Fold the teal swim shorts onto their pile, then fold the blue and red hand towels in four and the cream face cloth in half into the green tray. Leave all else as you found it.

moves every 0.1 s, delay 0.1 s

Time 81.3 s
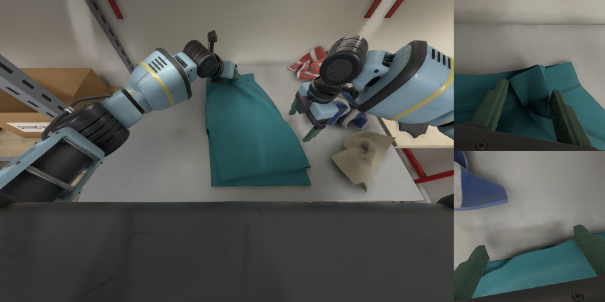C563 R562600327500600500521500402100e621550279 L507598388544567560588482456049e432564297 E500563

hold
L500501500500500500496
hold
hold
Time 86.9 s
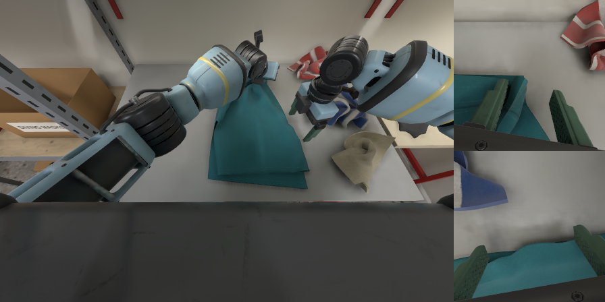C563 R562600327500600500521500402100e621550279 L543597386546566560586482453050e467557295 E500563

L510500495501502500500
L510499496501503500500
L509500496500503499500
L508499497500502499500
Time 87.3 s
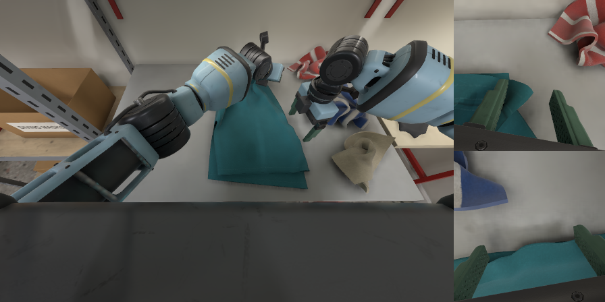C563 R562600327500600500521500402100e622550279 L548597384549565558584482450050e469557294 E500563

L504500498
hold
hold
hold
L492492496501499501500
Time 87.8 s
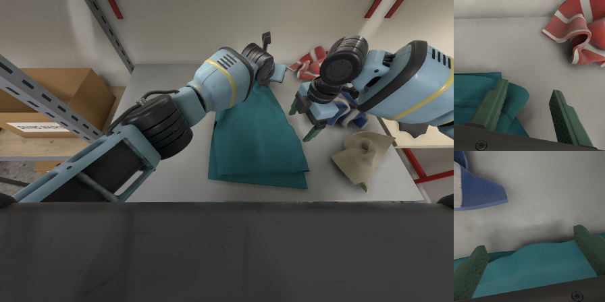C563 R562600327500600500521500402100e622550279 L549597383550564558584481448050e471556293 E500563

L483485491502498502500e462505512
L475484488502496503500
L473485485502496503500
L469488482501496503500
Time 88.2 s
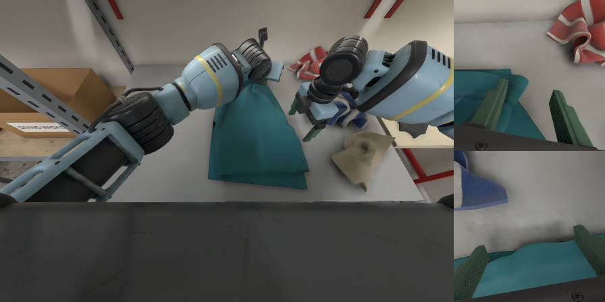C563 R562600327500600500521500402100e622550279 L543592380546564561586485451049e458558297 E500563

L465491481499496504500
L462493480498496504500
L460494478498496504500
L456495476498495505500
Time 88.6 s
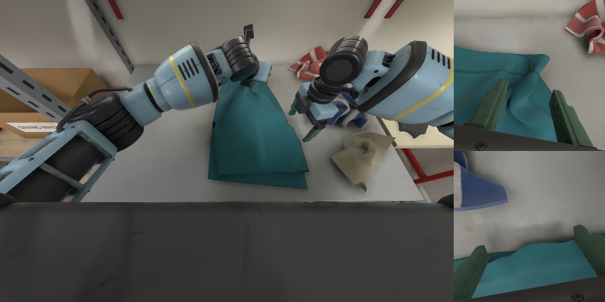C563 R562600327500600500521500402100e622550279 L528587371539566564589489456049e440560299 E500563

L454495475498495505500
L453496475497495505500
L453496474497495505500
L454497472497495505500
